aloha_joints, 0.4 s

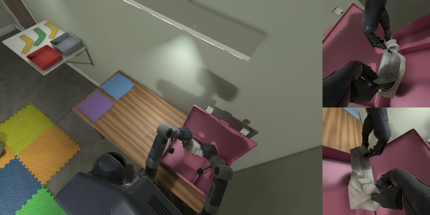R joints 25 22 -36 107 32 -82 -32, 491 -87 175, 21 0 -98, 62 78 13, 2, tips 14 48 124, 20 66 125, 3 64 126, -13 58 121, -27 60 109. L joints -52 28 54 107 8 -90 -57, 490 64 174, 21 0 -98, -62 77 -13, 0, tips 14 -55 120, 21 -68 125, 4 -65 124, -13 -64 121, -27 -66 110. Torso joints 604. Base. Camera 105 31 1161, 42 25 -87, 59 -80 6
[-0.916, 0.492, 0.951, 1.867, 0.146, -1.575, -0.992, 0.00, 0.014, -0.055, 0.120, 0.021, -0.068, 0.125, 0.004, -0.065, 0.124, -0.013, -0.064, 0.121, -0.027, -0.066, 0.110, 0.439, 0.387, -0.635, 1.874, 0.554, -1.424, -0.560, 0.02, 0.014, 0.048, 0.124, 0.020, 0.066, 0.125, 0.003, 0.064, 0.126, -0.013, 0.058, 0.121, -0.027, 0.060, 0.109, 0.604, 0.000, 0.000, 0.000]

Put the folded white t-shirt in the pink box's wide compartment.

[-0.998, 0.342, 0.996, 1.871, 0.235, -1.516, -0.940, 0.00, 0.019, -0.076, 0.106, 0.020, -0.051, 0.119, 0.004, -0.060, 0.122, -0.013, -0.064, 0.121, -0.027, -0.066, 0.110, 0.477, 0.256, -0.649, 1.877, 0.530, -1.408, -0.650, 0.00, 0.019, 0.080, 0.106, 0.020, 0.048, 0.119, 0.004, 0.052, 0.121, -0.013, 0.058, 0.121, -0.027, 0.060, 0.109, 0.604, 0.000, 0.000, 0.000]
